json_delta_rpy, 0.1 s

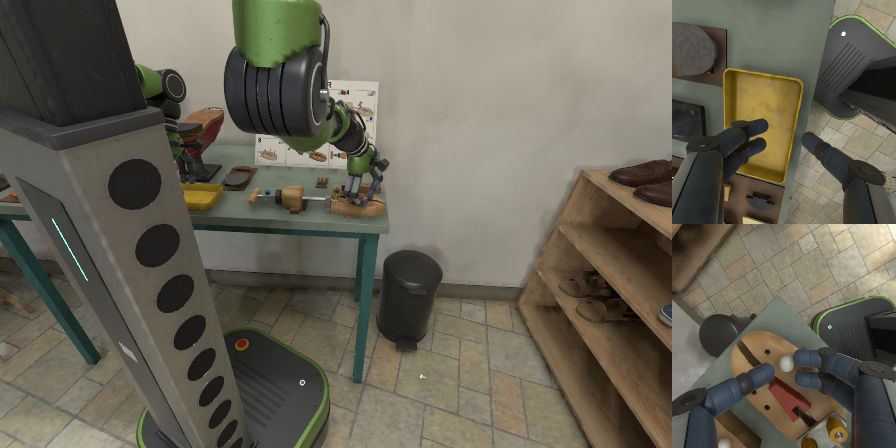R 390 -198 840, -1 -19 -98, -98 22 -4, 17, tips 0 -17 129, 12 17 131, -12 17 130. L 148 220 877, 15 8 -98, -85 -50 -17, 36, tips 0 27 145, 12 -25 146, -12 -26 146. Base. Camera -292 -503 1265, 72 42 -56, 52 -86 2

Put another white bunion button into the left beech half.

{"right": {"position": {"x": -0.1, "y": 0.9, "z": 0.6}}}
